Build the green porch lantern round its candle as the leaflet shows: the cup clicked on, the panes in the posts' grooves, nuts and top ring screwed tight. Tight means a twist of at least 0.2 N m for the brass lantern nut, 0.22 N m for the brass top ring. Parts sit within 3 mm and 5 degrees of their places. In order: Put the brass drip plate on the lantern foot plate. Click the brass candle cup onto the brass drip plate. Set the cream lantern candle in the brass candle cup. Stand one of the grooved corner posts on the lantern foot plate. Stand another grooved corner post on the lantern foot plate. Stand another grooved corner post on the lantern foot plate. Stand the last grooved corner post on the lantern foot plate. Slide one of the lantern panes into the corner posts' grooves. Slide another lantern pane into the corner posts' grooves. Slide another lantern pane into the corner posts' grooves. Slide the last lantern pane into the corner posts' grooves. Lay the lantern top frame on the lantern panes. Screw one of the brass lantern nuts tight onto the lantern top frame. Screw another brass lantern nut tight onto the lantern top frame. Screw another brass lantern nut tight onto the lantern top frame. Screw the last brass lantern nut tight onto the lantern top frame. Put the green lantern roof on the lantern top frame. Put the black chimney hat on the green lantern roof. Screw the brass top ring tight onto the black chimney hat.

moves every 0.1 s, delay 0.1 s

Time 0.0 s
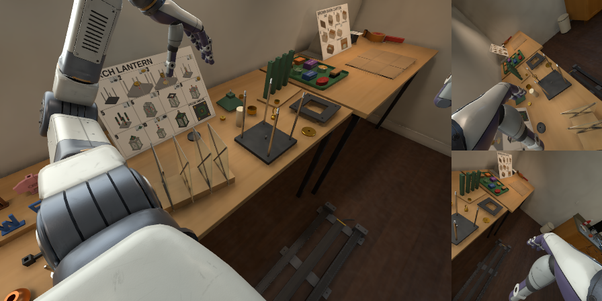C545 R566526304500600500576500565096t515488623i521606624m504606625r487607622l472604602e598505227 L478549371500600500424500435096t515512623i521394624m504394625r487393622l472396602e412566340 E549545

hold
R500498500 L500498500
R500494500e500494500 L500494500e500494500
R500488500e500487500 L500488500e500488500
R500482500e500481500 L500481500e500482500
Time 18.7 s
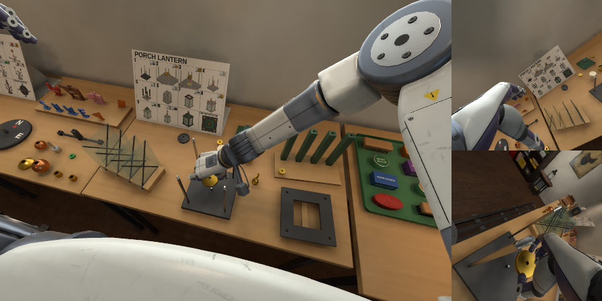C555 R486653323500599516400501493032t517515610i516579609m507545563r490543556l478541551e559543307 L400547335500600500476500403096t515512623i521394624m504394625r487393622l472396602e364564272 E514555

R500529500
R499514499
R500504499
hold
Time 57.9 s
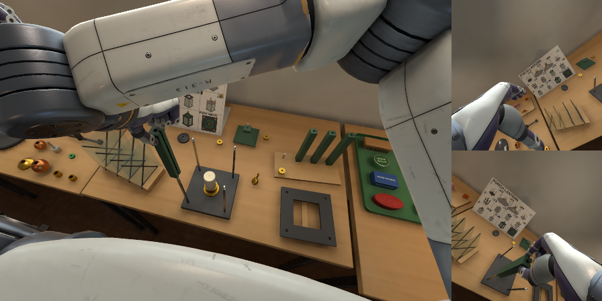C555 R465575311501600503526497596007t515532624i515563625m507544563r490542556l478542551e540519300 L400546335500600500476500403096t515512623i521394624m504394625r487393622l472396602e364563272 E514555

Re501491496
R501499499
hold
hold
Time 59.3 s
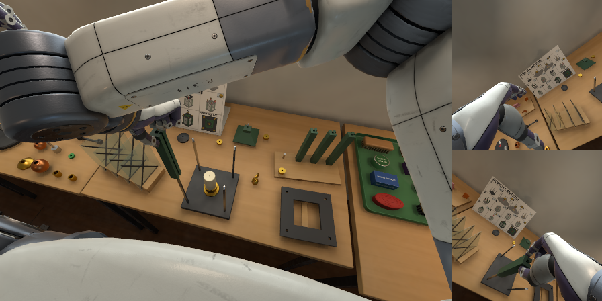C555 R466576311501600503526497596007t515532624i515563625m507544563r490542556l478542551e540517299 L400546335500600500476500403096t515512623i521394624m504394625r487393622l472396602e364563272 E514555

R500505500e499508503
R500506500e499510504
R500506500
R500506500
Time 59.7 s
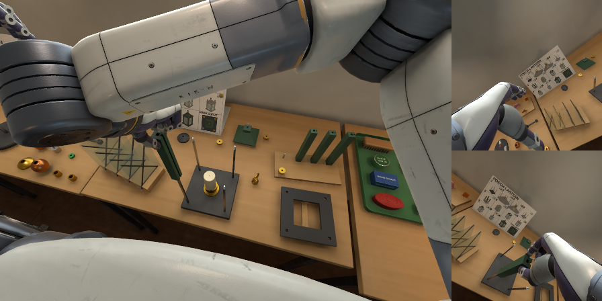C555 R466578311501600503526497596007t515532624i515563625m507544563r490542556l478542551e540520301 L400546335500600500476500403096t515512623i521394624m504394625r487393622l472396602e364563272 E514555

R500506500
R500506500
R500506500t501516495r500501500e499509503
R500505500e499511504
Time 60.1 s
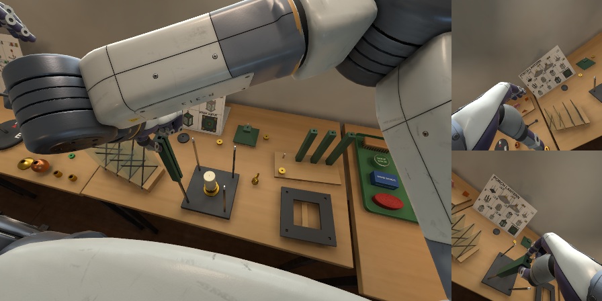C555 R466581311501600503526497596007t515532624i515563625m507544563r490542556l478542551e540522301 L400546335500600500476500403096t515512623i521394624m504394625r487393622l472396602e364563272 E514555

R500504500
R500503500
hold
hold
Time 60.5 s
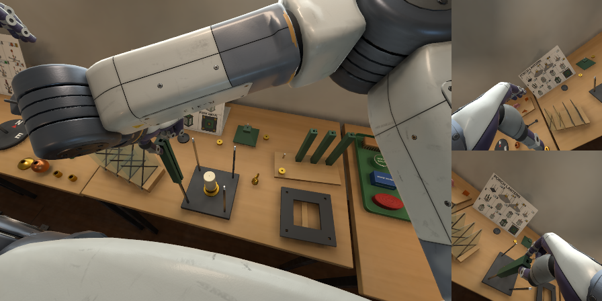C555 R466582311501600503526497596007t515532624i515563625m507544563r490543556l478542551e540524302 L400547335500600500476500403096t515512623i521394624m504394625r487393622l472396602e364563272 E514555

hold
R500510500
R501520500500499500500
R501531500e498523506
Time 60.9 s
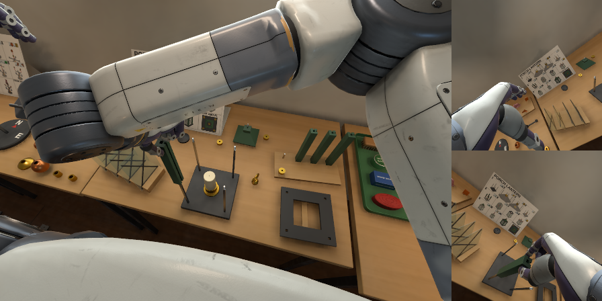C555 R466585311501600503526497596007t515532624i515563625m507544563r490543556l478542551e539524302 L400546335500600500476500403096t515512623i521394624m504394625r487393622l472396602e364563272 E514555

R501538501500499500500e499533508
R501542501500498500500e500537508
R501542501e501542507
R501541500e500549505
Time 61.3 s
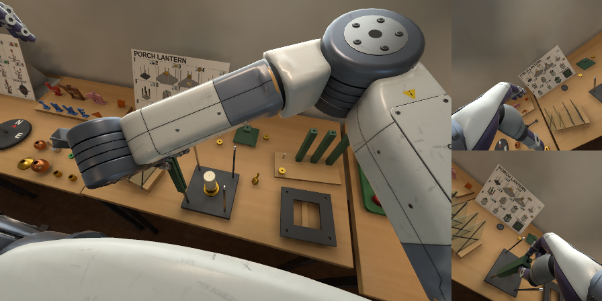C555 R466603311501600503524497597007t515532624i515563625m507544563r490543556l478542551e539541306 L400546335500600500476500403096t515512623i521394624m504394625r487393622l472396602e364563272 E514555

R500542500e502552502
R500543500e501552499
R500540500e501548496
R501531500e503536496
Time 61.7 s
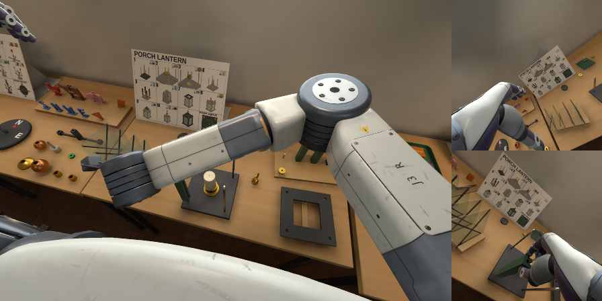C555 R466620311501600503524497597007t515532624i515563625m507544563r490543556l478542551e540562306 L400546335500600500476500403096t515512623i521394624m504394625r487393622l472396602e364563272 E514555

R501520500e501524496
R500511500e502516497
R500506500e502511498
R500503500e501506499
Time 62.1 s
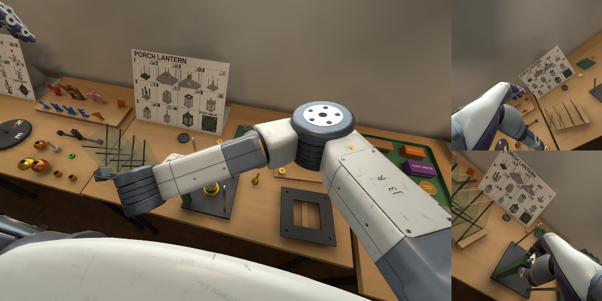C555 R466626311501600503524497597007t515532624i515563625m507544563r490543556l478542551e540569305 L400546335500600500476500403096t515512623i521394624m504394625r487393622l472396602e364563272 E514555

Re501502500
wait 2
Rt500509498i501491498
Rt500499500i500499500
Rt500498500i500502500
Rt500496500i500504500
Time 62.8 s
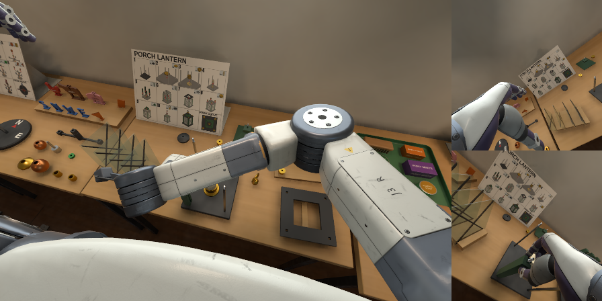C555 R466626311501600503524497597009t515530624i515564625m507544563r490543556l478542551e541570304 L400546335500600500476500403096t515512623i521394624m504394625r487393622l472396602e364563272 E514555

Rt500491500i500509500m500500502r500499502l500499501
Rt500491500m500499506r501497503l501498505
Rt500494500i500504500m500498507r500498506l500499503
Rm500499507r500499504l501498505
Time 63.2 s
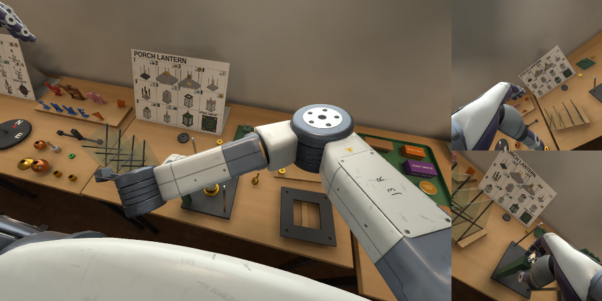C555 R466626311501600503524497597021t515522624i515572625m507544567r490541558l478541554e540570304 L400546335500600500476500403096t515512623i521394624m504394625r487393622l472396602e364563272 E514555

R500496500m499500505l500500503e501504499
R500490500m499501504r500500502l500500502e501504499
R500479500r500500502l500500502e501497501
R500468500r500500502e500487503
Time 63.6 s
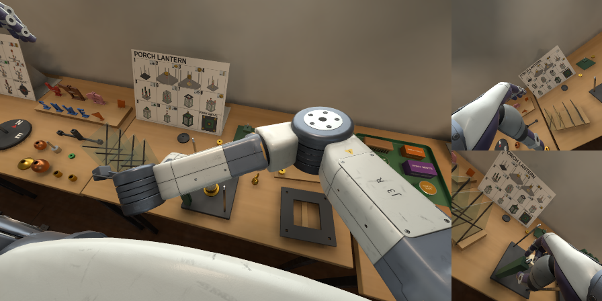C555 R466622311501600503524497597022t515521624i515572625m506543573r490540563l478540557e541570304 L400546335500600500476500403096t515512623i521394624m504394625r487393622l472396602e364563272 E514555

R500468500r500500502e500486503
R500483500r500500502l501500501
R500496500r500500502
R500500500
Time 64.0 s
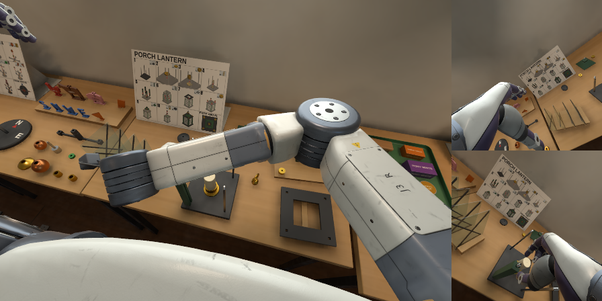C555 R466614311501600503524497597022t515521624i515572625m506543574r490540565l479540559e541567305 L400547335500600500476500403096t515512623i521394624m504394625r487393622l472396602e364563272 E514555

Rl500499501
hold
R500501499
R499502498498500501500
R497505496495500503500e504500501
R496508493492501505500e504499501
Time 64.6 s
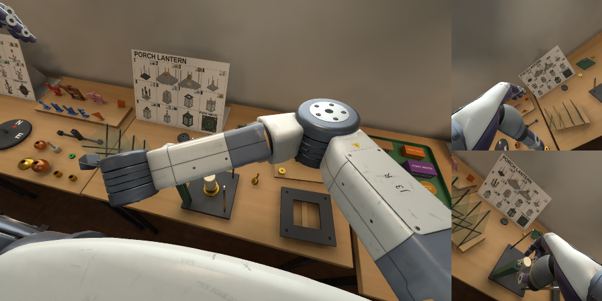C555 R466615310499600500524501597022t515521624i515572625m506543574r490540566l478539560e541567305 L400546335500600500476500403096t515512623i521394624m504394625r487393622l472396602e364563272 E514555

R495509491490502507500e506500501
R493510488488503509500e508501501
R491511484485505511500e509501501
R490511479481506513500e511502501
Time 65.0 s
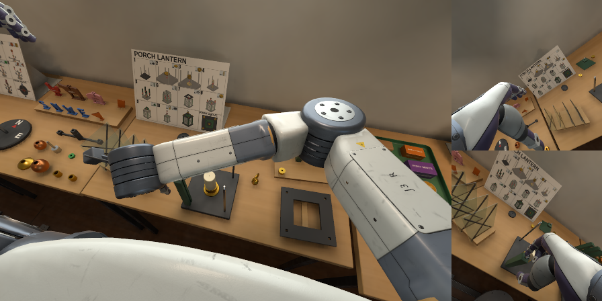C555 R463618306488598486526516595023t515521624i516575626m506544574r490540566l478539560e543567305 L400546335500600500476500403096t515512623i521394624m504394625r487393622l472396602e364563272 E514555

R489509476479508515500e513502501
R487508474476510516500i499499500e514503501
R484502473473513517500e514502501
R482496473470517518500e516502501
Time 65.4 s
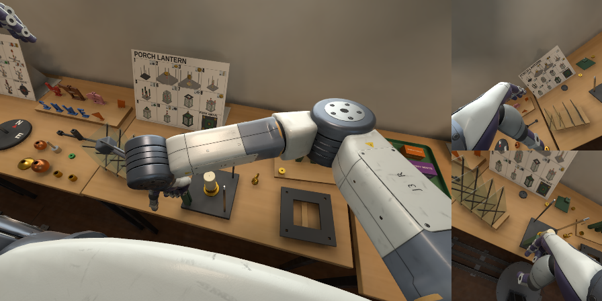C555 R456621293461582457531555578022t515521624i515572625m506544574r490540566l478539560e549568306 L400546335500600500476500403096t515512623i521394624m504394625r487393622l472396602e364563272 E514555

R481488473467520519500e517503500
R480480476464522519500e519502500
R478472481462525519500e521501500
R478465490460529518500e520502499
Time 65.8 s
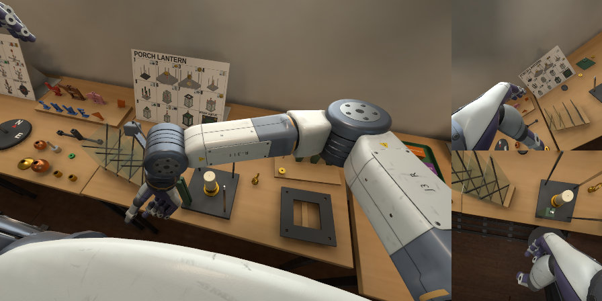C555 R447614283432547444530588538022t515521624i515572625m506544574r490540566l478539560e554568306 L400546335500600500476500403096t515512623i521394624m504394625r487393622l472396602e364563272 E514555

R479458501457532517500e521504498
R481453513454534517500e522503498
R484452526452536516500e523504497
R490453541450538515500e524505496
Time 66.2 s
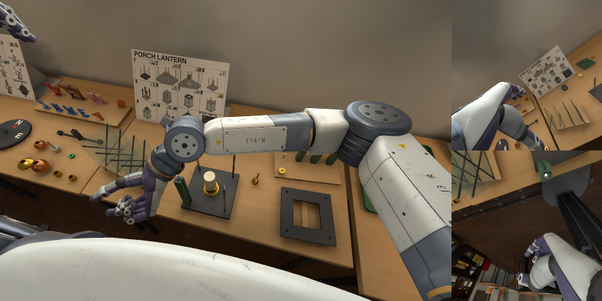C555 R438595286405499469509595470022t515521624i515572625m506544574r490540566l478539560e562569306 L400546335500600500476500403096t515512623i521394624m504394625r487393622l472396602e364563272 E514555

R497457554448540515500e524506495
R505464566447541514500e524505495
R515473574446541514500e524505494
R526485580446541513500
